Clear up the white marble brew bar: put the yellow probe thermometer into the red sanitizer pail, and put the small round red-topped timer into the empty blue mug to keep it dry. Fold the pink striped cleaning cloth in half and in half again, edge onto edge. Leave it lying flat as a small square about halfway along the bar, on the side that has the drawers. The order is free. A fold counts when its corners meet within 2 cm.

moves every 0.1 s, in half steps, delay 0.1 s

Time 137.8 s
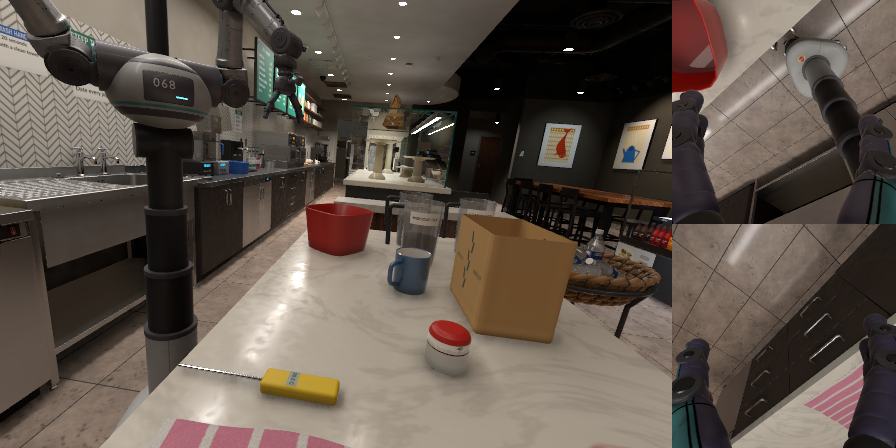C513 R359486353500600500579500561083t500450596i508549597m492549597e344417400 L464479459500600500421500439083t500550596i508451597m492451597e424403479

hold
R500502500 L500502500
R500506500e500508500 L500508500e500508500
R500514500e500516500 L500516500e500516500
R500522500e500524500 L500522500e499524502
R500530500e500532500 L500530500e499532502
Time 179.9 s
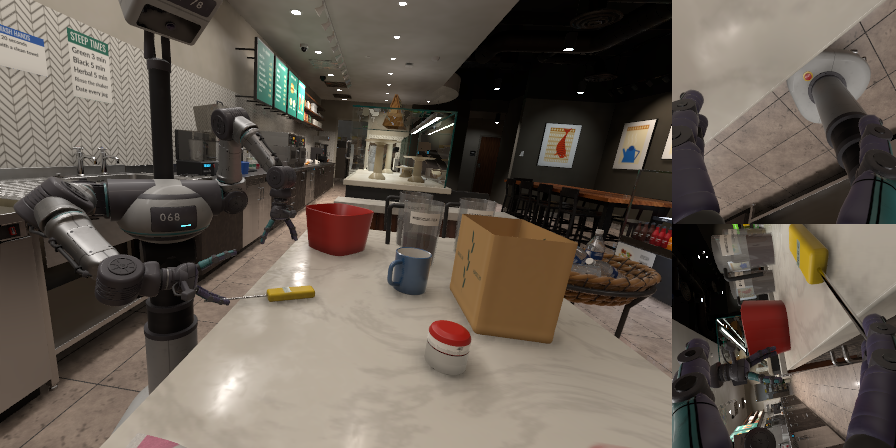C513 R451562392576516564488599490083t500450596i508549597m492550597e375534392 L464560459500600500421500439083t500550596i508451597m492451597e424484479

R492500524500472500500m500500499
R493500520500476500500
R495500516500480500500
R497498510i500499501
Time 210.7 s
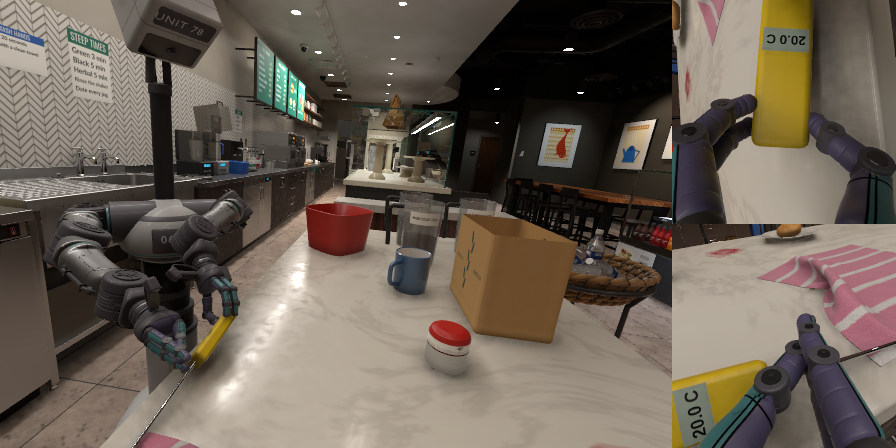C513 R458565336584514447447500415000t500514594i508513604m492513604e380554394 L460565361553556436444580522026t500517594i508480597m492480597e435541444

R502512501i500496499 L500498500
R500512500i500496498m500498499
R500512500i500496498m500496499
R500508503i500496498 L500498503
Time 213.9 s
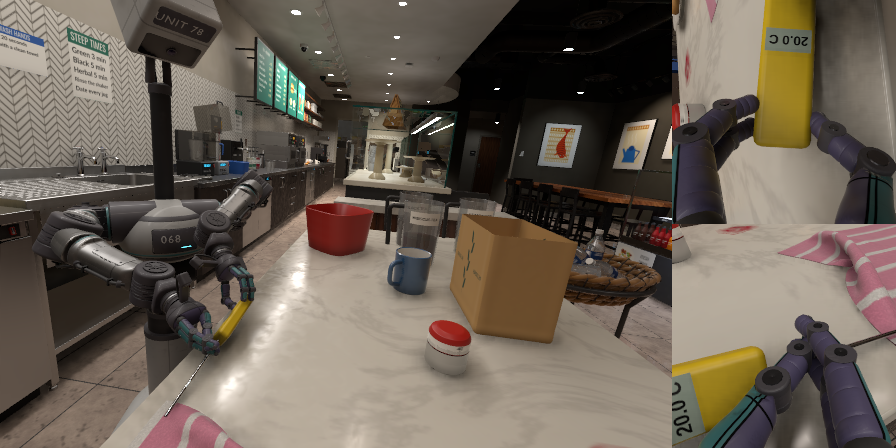C513 R462568350582523448446500416000t500515594i508512603m492508602e376547393 L463565375553556436444580523026t500518595i508481596m492481596e447526455

R510502517504500505500i500498501m500486497 L511498515
R510502517504500505500m500486496 L508498516
R511502518505500504500t500506496i500496500m500486496 L508498516
R511502518505500504500i500498500m500485496 L508498516
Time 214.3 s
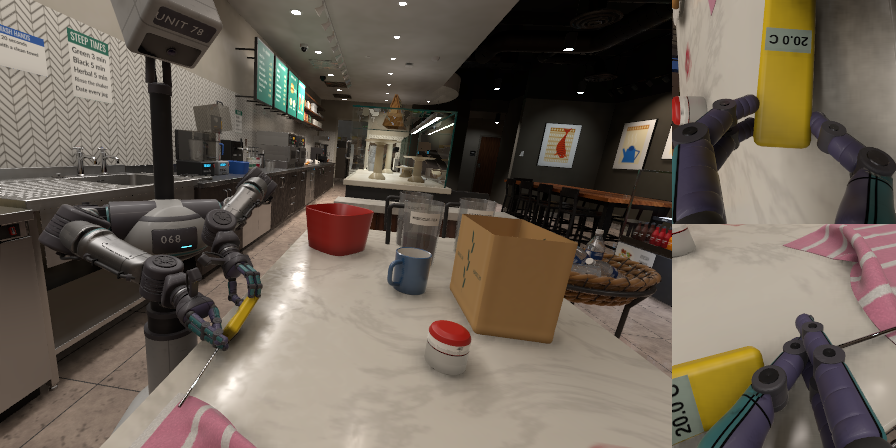C513 R464568353581526448446500416000t500514594i508512604m492508603e379545395 L466565378553556436444580523026t500518595i508481596m492481596e449525458

R510502517502500504500i500497500m500487492 L508498513
R507502515502500504500m500486492 L506498512
R505502511 L504498508
Rm500487493
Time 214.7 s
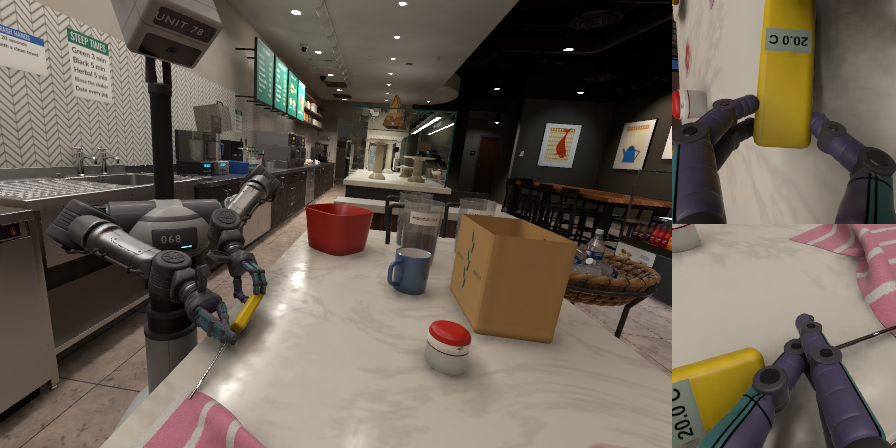C513 R466568356581529448446500416000t500515594i508513604m492505601e380543396 L467565380553556436444580523026t500518595i508481596m492481596e450524460

Rm500489494
Ri500497499m500490495
hold
R500496503
R500484503i500501500
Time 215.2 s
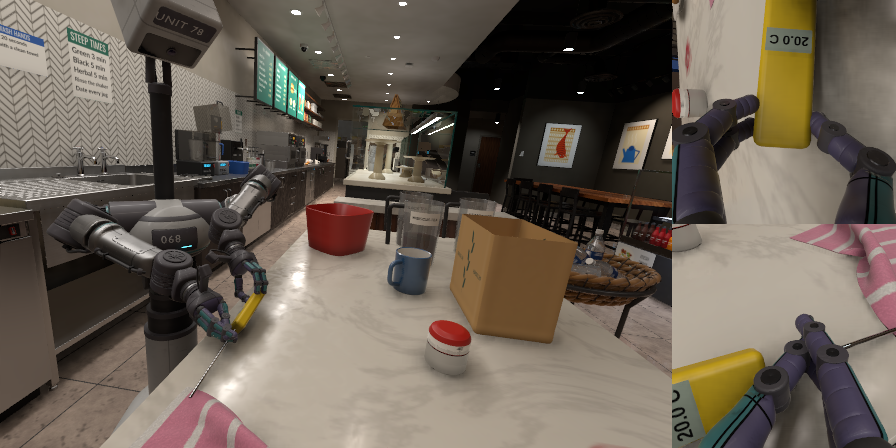C513 R466567356581529449446500416000t500515594i508512603m492504599e380543396 L467565381553556436444580523026t500518595i508481596m492481596e451523461

R500474500i500501500 L501496506
R496468495i500499500m500502500 L503488517
R494472488i500499500m500505500 L505480531
R492482477m500506500 L507478542
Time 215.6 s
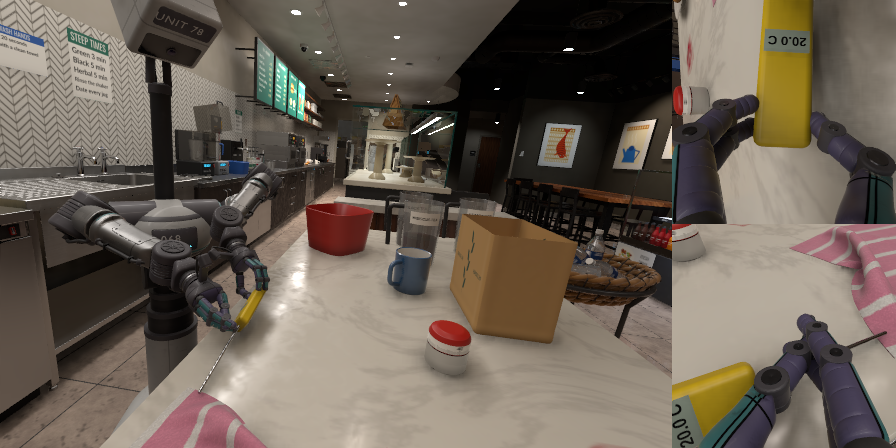C513 R466562355581529449446500416000t500516593i508514604m492506599e381538398 L467563384553555436444580522026t500518595i508481596m492481596e452521464

R490492470i500499500 L507482548495490504500
R488500466497504498500t500504497 L509490551490478510500
R489510465495510494500 L510496554486470512500
R490518460494514491500 L511500555485468514500
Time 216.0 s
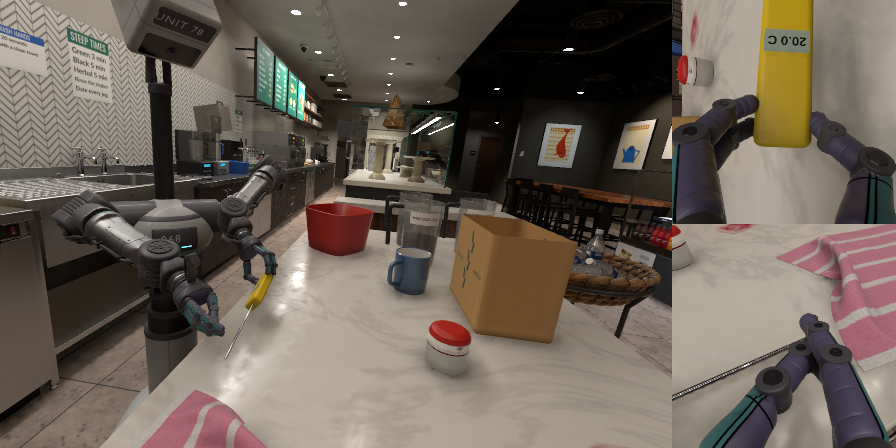C513 R464561349580527447445500417000t500517593i508515604m492507598e382539398 L469560393557555439438578513026t500518595i508481596m492481596e454517470

R486522458493516490500i500498499 L511502555484468515500
R486524458491518489500 L513502557484468515500
R488522462491516489500 L513502557485468514500
R490518470493512492500i500497499 L510502557485468514500
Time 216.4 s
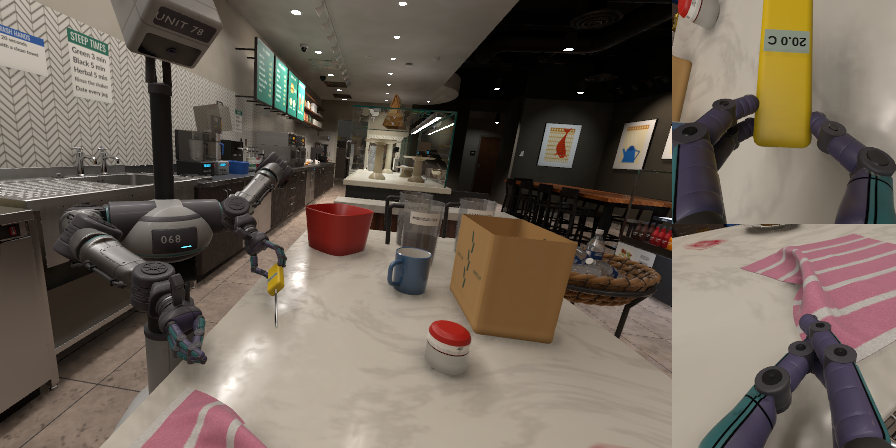C513 R461566340575518436435500424000t500517592i508514603m492507598e382550396 L472561405565554446430571488026t500518595i508481596m492481596e456515477

R491512481496508495500m500502501 L510500554485468514500
L511500553485468514500
L511502550485468514500
L510504547485470514500
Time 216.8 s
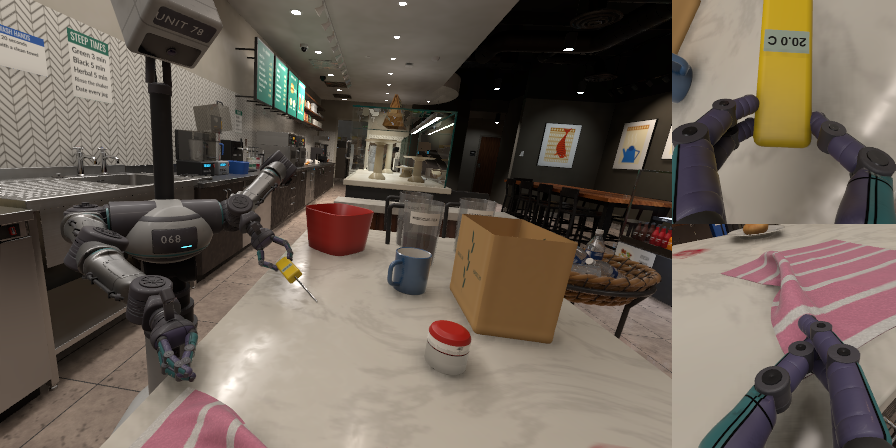C513 R460568336572514432432501427000t500517592i508514603m492507598e384556398 L474561417570556456429561464026t500518595i508481596m492481596e458514483

R500500500i500498500 L511504545485470514500
L514504545485468514500
L514504545485468514500
L514504545487468515500
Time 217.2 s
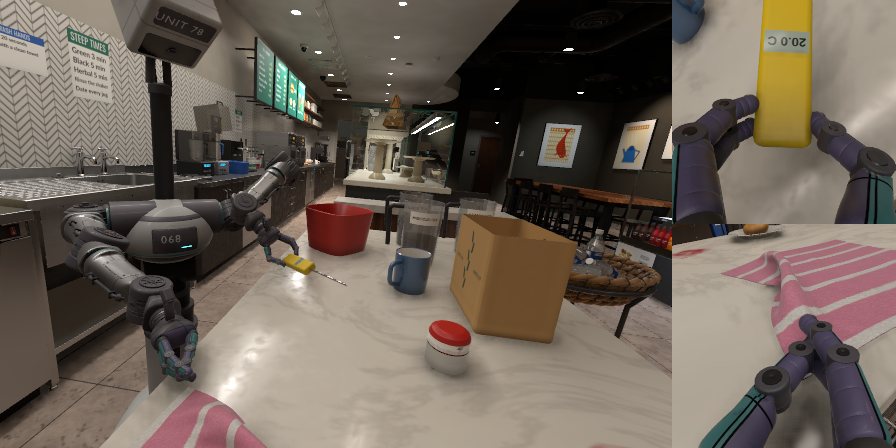C513 R460568336572514432432501427000t500517592i508514603m492507598e385556398 L477563428574559468436547439026t500518595i508481596m492481596e460514490

L514506545487468515500
Ri500498500 L514506545484468515500
L515506543485468514500
L515506541485468514500
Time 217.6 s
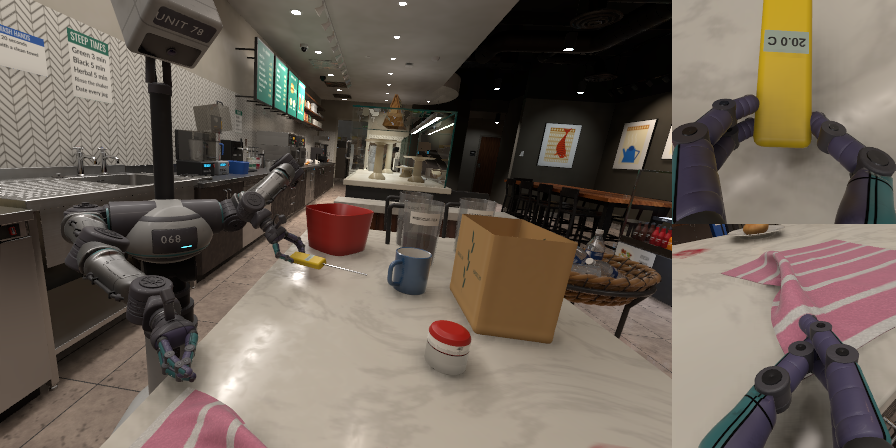C513 R460568336572514432432501427000t500517592i508514603m492507598e385556398 L479564437573564477446534423026t500518595i508481596m492481596e462515495

L514508538485468514500e516518529
L514508538485468514500
Rt500503498i500497500 L514506538485468514500
Ri500498500 L514506538485468514500
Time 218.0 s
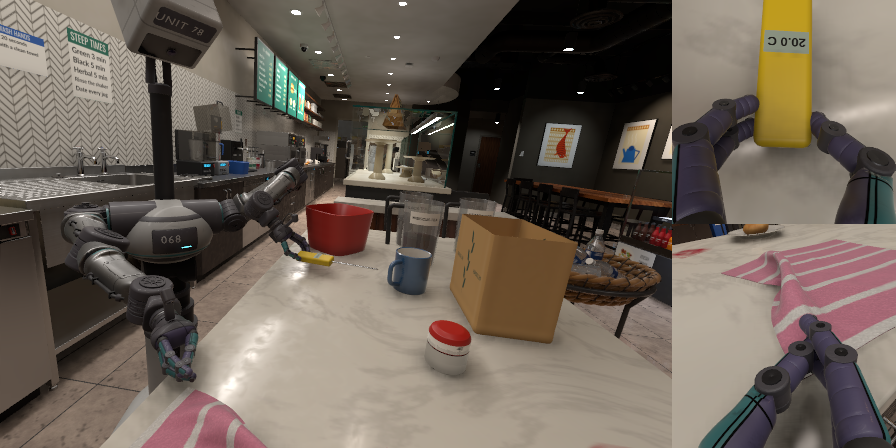C513 R460568336572514432432501427000t500517592i508514603m492507598e385556398 L483566446570570487466518408026t500518595i508481596m492481596e465519503

Ri500497499 L512506534486472512500
Ri500498500 L512504528489478509500
Ri500498499 L507502518492486507500
hold
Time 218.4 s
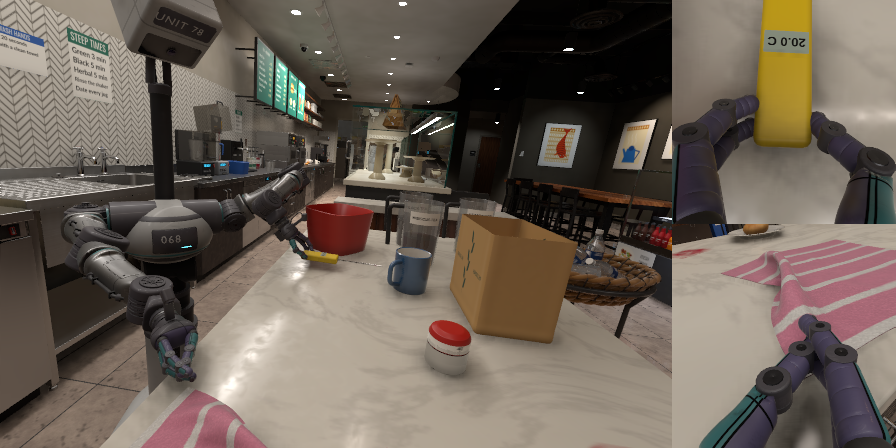C513 R460568336572514432432501427000t500517593i508514603m492507598e385556398 L485567452567574493481507402026t500518595i508481596m492481596e467522508

L499500502500498500500
Rm500503500
Ri500498500
R498504499 L500504500
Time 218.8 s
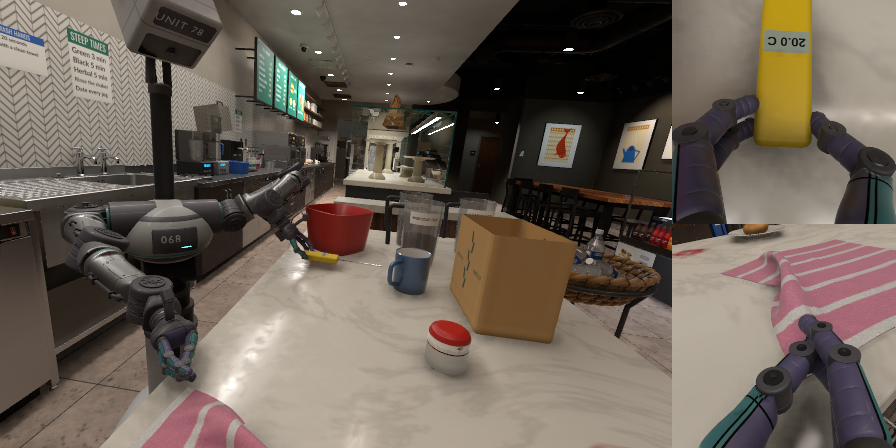C513 R460568336572514432432501427000t500518592i508514603m492507598e385556398 L485567453567574493482507402026t500518595i508481596m492481596e467522508

R497512498 L500514500
R496518495 L500520500
R496518495m500502501 L500522500t500473486i500526487m500523490
R500512500 L500516500t500486496i500514496m500512497
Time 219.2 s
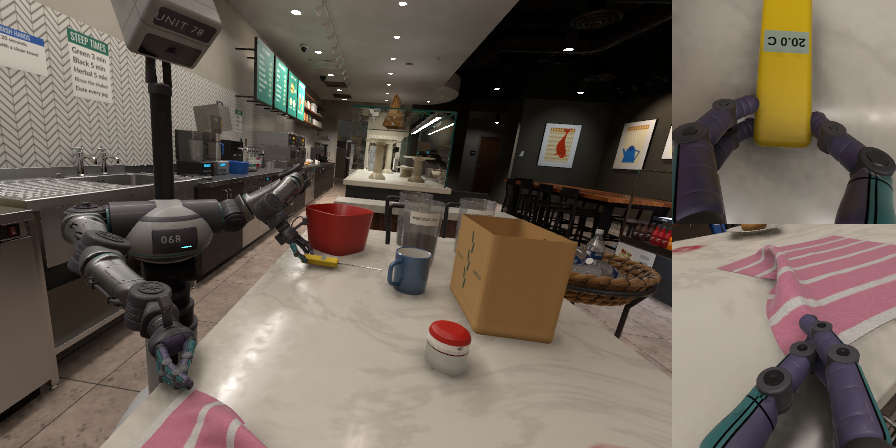C513 R459572335572514432432501427000t500518592i508514603m492508597e386559399 L485571452567574493482508402026t500518595i508481596m492481596e467523507

R506506509500500503500 Lt500501500i500500501m500500501
R510502517502498504500t500503497i500497500m500501502 Li500499500m500499500
R513502522504498505500t500504497i500496500m500500503
R516502526505496504500t500505496 Lt500501500i500500499m500500499
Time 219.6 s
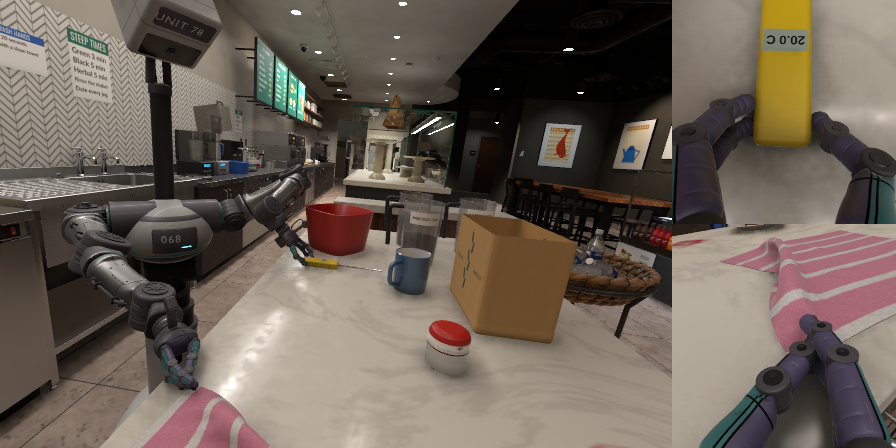C513 R461572338572517433432500427000t500517592i508514603m492508599e385557399 L485572452567574493482507402030t500520595i508478597m492479597e468523507

R516502529505496504500t500506496i500495499m500499502 Lt500501500m500499500
R516502529505498504500m500497503 Lt500505500i500496500m500495500
R519502529504498505500t500507495m500496502 Lt500510500i500491500m500492500
R520502530505496506500m500494500 Lt500512501i500489500m500489500
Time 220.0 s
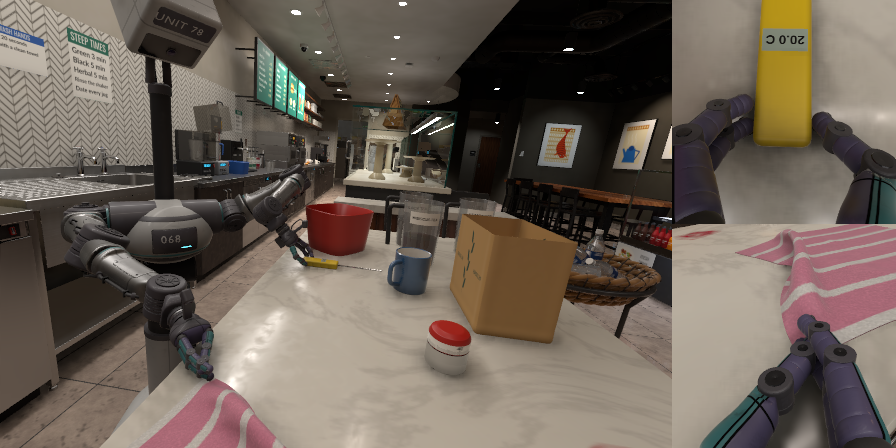C513 R464572343573520435433500425000t500517593i508513603m492512603e385555398 L485572452567574493482507402035t500523595i508477597m492477597e468523507

R520502530506496505500t500506495i500496500 Lt500506501i500495500m500495500
R521502533506496505500i500495500m500489498 L497488500t500500501i500501500m500499500
R521502533505496506500t500507495 L494468501t500499500i500501500m500499500
R521502533505496506500t500509494i500496500m500489498 L493454500t500504500i500496500m500496500
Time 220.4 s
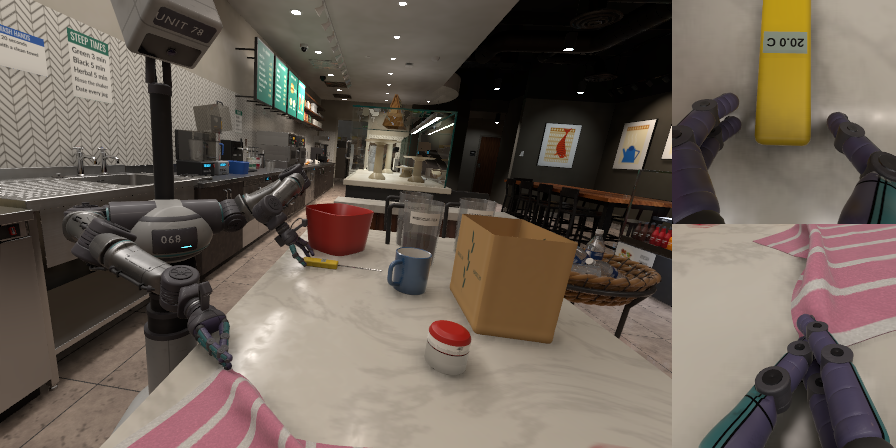C513 R469572350574525438436500423000t500516593i508513604m492512604e388552401 L485569453567574493482507402048t500530596i508471597m492471597e467522508

R524502532506496505500t500510493m500489498 L493452500t500506500i500496500m500497500
R522502531506496505500t500509494m500489498 L492452501t500503500m500497500e493490510
R518502526504496505500i500496499 L492452501t500504500i500495500m500495500e499498509
R511504515i500495499m500488497 L494464501t500506500i500493500m500493500e501502506
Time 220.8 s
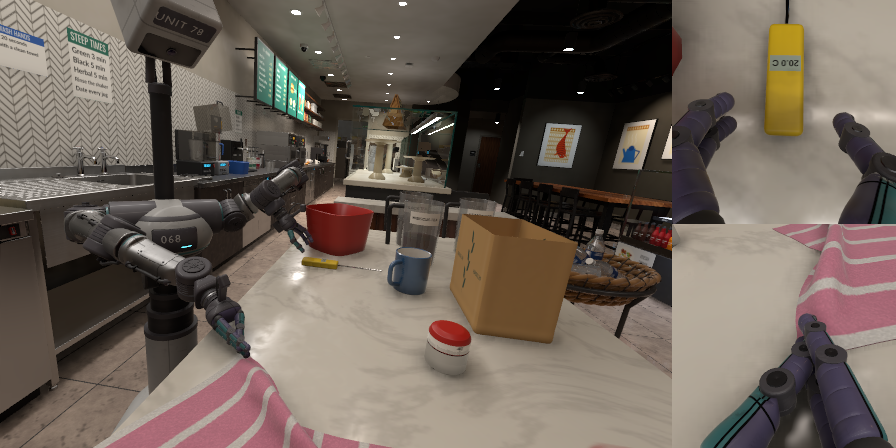C513 R472572356575529440438500422000t500517593i508514604m492511604e390551404 L483560453567574493482507402056t500534596i508467597m492467597e465520509

R506504509m500488497 Li500494500
Rm500487497
Rm500487497
Rm500486497
hold
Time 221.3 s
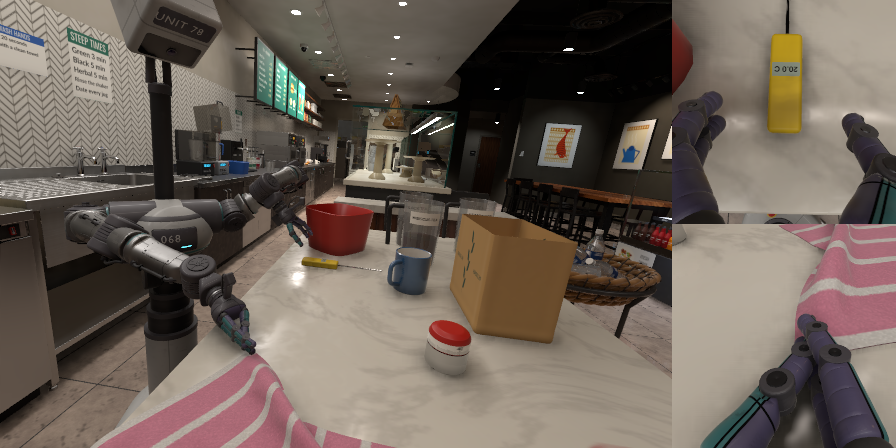C513 R473572357575530441438499422000t500517593i508513604m492511604e391551405 L483557453567574493482507402068t500540596i508461597m492461597e465520510

Rm500485496
Rm500485496
R502502504505500504500m500485496 L500498497501504498500t500501500i500499500m500499500
R505502514509498509500m500485496 L500494493505510494500
R508502523511496513500 L501492486509518487500t500502500i500498500m500498500
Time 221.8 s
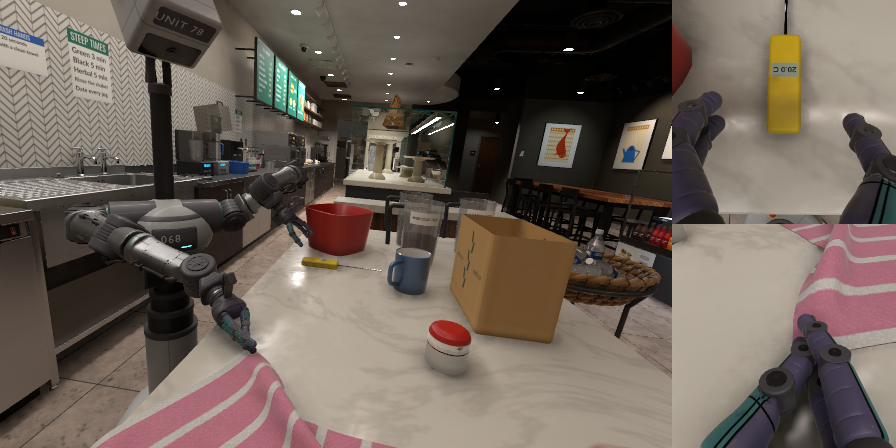C513 R474572358574533442438500421000t500517593i508513604m492510603e391551406 L483556452568573492479509403069t500541596i508460597m492460597e465520510

R510502530514494515500m500484495 L500490480515524483500i500498500m500498500
R513502537514492515500 L500490480517526480500t500503500i500497500m500497500
R515504541511492513500 L500488480517528480500t500502500
R517504542507492510500m500484495 L501488478517528480500t500502500i500497500m500497500
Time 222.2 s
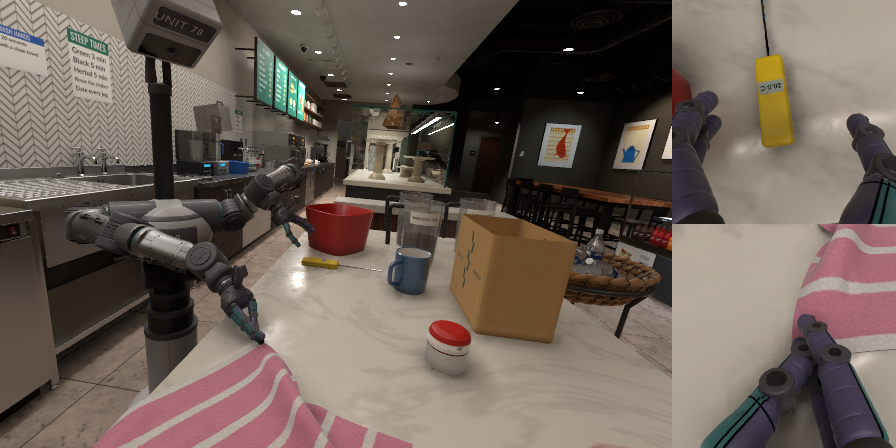C513 R476571365573545448442500419000t500517593i508513604m492509603e393550408 L483554448575565487463524410075t500544596i508458597m492458597e464518507

R517504542507494508500m500483494 L501488478514528481500t500502500
R515506541505494506500m500482494 L499490477514528481500t500502500i500497500m500497500
R515506541505494504500 L500488476515528479500t500502500
R515506541503494502500m500482493 L502488474517528480500t500502500i500498500m500498500
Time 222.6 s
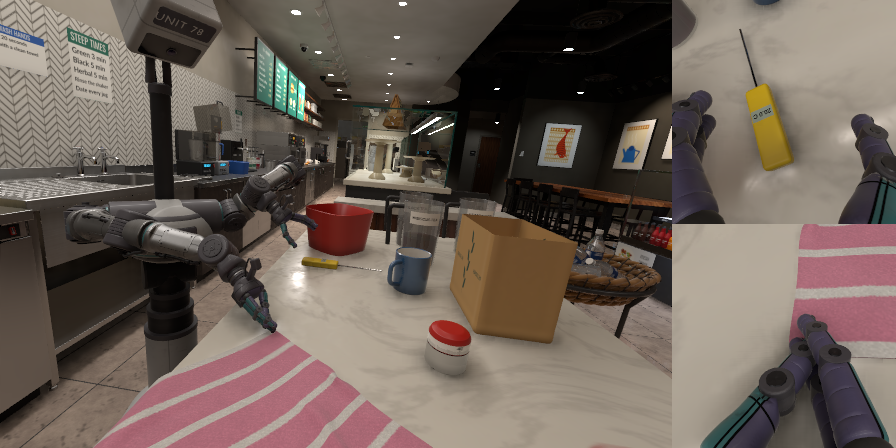C513 R478571372573549452445500417000t500517593i508513604m492508603e395549410 L483552443580556479452538421080t500546596i508455597m492455597e463517505

R514506542502494501500 L503490472517528480500t500502500i500498500m500498500
R512506538502494501500 L502492474516526482500t500503500i500498500m500497500
R509506531502494501500m500483493 L502492474514526481500i500498500
R505498524m500483493 L503492472515528479500t500502500
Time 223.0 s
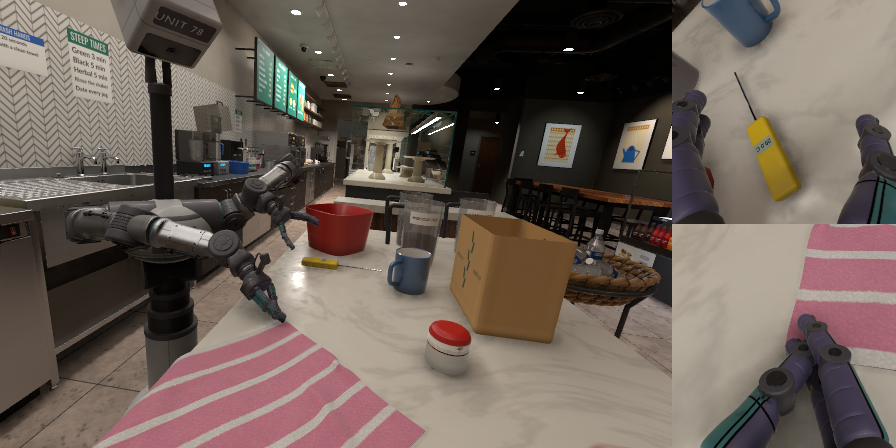C513 R481571380574549455448500414000t500517593i508513604m492505602e395546411 L483549438582548469444555437083t500549596i508452597m492452597e462515503

R498482516m500484494 L504494471517528480500i500499500
R487466508m500487495 L502494470516528482500
R478456503499498502500m500501501 L501496471514528481500
R470458498491494506500m500505502 L502498470515528479500
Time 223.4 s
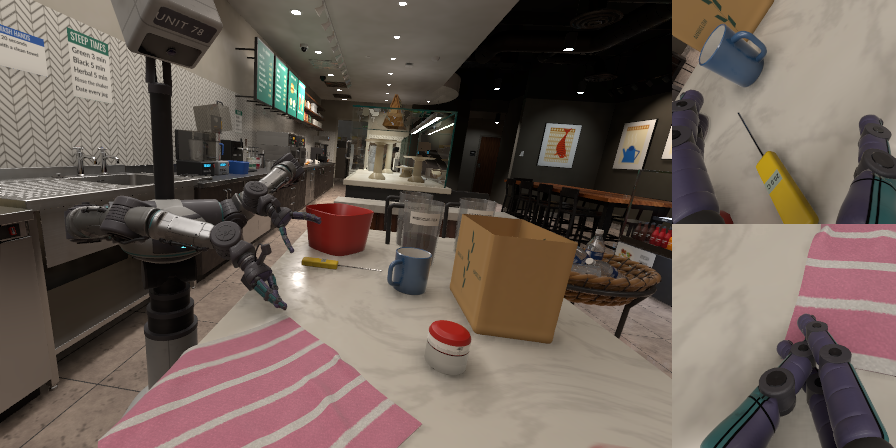C513 R480567383575550456449500414000t500517593i508513604m492500601e393542410 L484548431581541457442569457083t500550596i508451597m492451597e462515501

R459466488480488510500 L504498468517528480500
R451474479473484513500m500503501e450462466 L503498465517528480500
R448480477469484515500t500506495i500495499e449468468 L503498462515528479500
R449484475468484516500m500502501 L504498461514528481500
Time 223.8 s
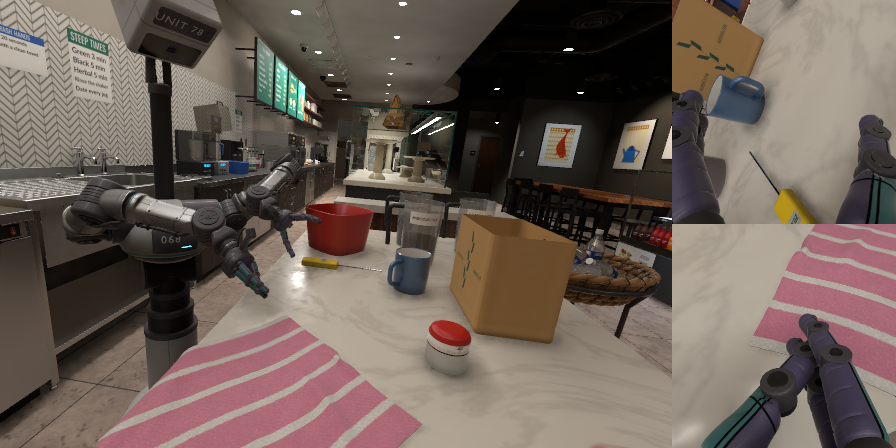C513 R469560379575548455459479411000t500519592i508514604m492507603e382531403 L485548423576534444448583480083t500550596i508451597m492451597e462515498

R447484474469484515500t500505494m500502500 L506498462516528482500
R446482473469484515500t500505493i500495498 L506498462517528480500
R447482474469484515500i500494498 L504498461515526479500
R447482474469484515500m500501500 L504498461514528481500
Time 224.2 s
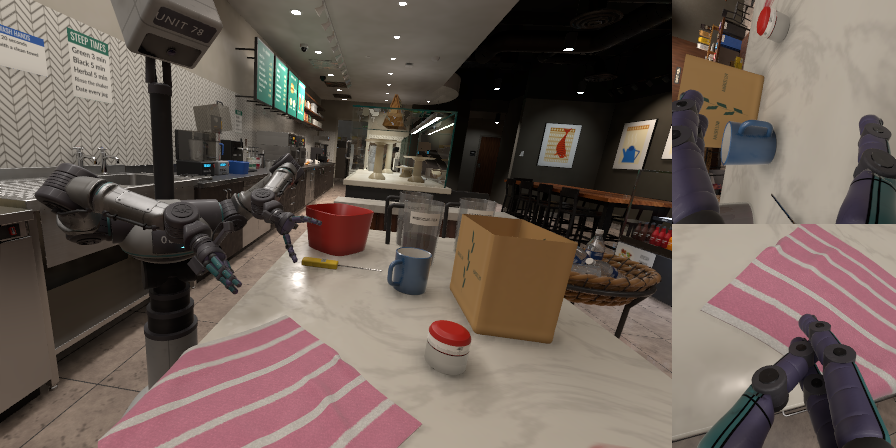C513 R460556374575546453471458414000t500519590i508514603m492508603e374527399 L486547415569532435457590498083t500550596i508451597m492451597e462515496

R447482474469484515500m500501500 L504498464516528482500
R447484474469484515500m500502500 L504498464517528480500
R447484474469484515500t500505494i500496498m500501500 L504498461515528479500
R451484476472486514500t500504494m500502500 L504498464513526482500
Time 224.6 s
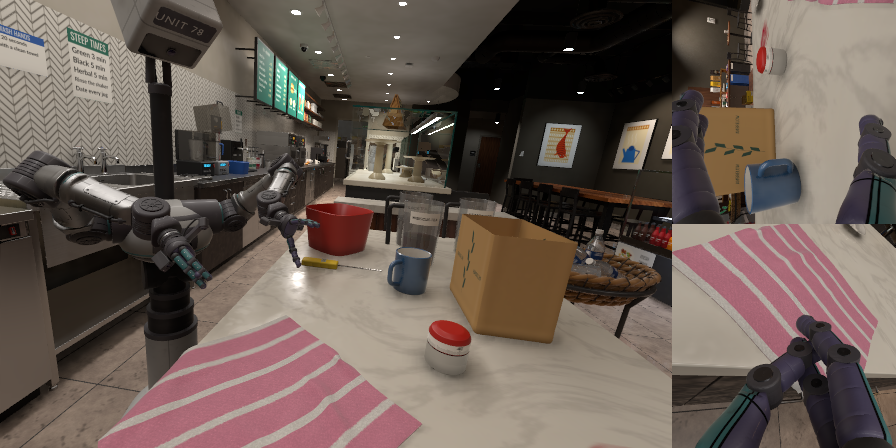C513 R449553368576543452487437424000t500519589i508513602m492508603e364522397 L487547407559531425472595517083t500550596i508451597m492451597e462515492

R460486480476488512500m500501500 L504498471511520485500
R472492487484492508500m500503500 L501498481507514490500
Ri500497499m500502500 L500498493504506495500e502504497
Rt500505495m500503500 L501500498
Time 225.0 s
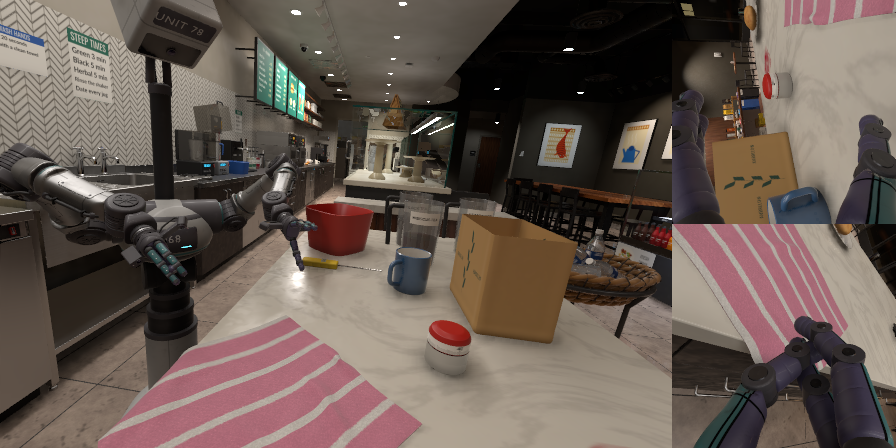C513 R441551364577541451497425433000t500518588i508511601m492508603e355519396 L488547401552531420484595527083t500550596i508451597m492451597e461516488

R502498501500500500500m500501500
R500498500t500505496i500498499m500503500
Rm500501500
Rt500502498i500500499m500504501
Rt500486507i500511500m500515501
Rt500463513i500527498m500527500
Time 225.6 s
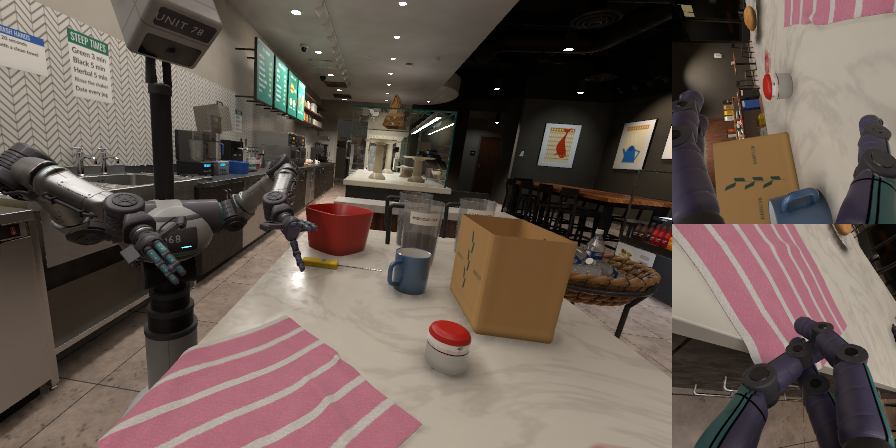C513 R441550364577541451497425433000t500519589i508512600m492508603e356519397 L488547401552531420484595527083t500550596i508451597m492451597e461516488

Rt500441511i500537494m500541494
Rt500437506i500533493m500539494
Rt500455494i500520494m500525493
Rt500477493i500509498m500515494
